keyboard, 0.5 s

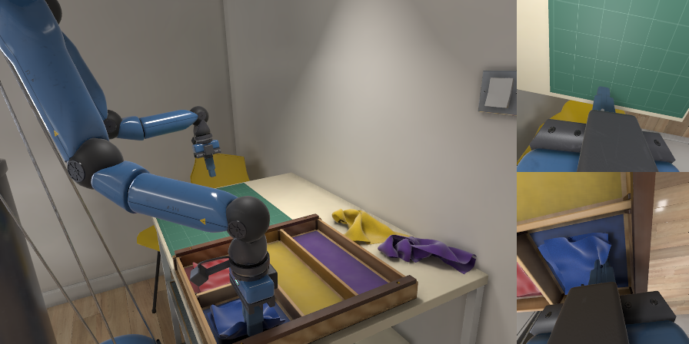R -40 469 531, -2 100 5, 40 6 -91, 3. L -205 406 1285, 14 99 -10, -91 8 -41, 0. Base. Camera 1286, -2 31 95, 100 7 0

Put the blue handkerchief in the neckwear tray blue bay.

R> d2 r7 s3 z17
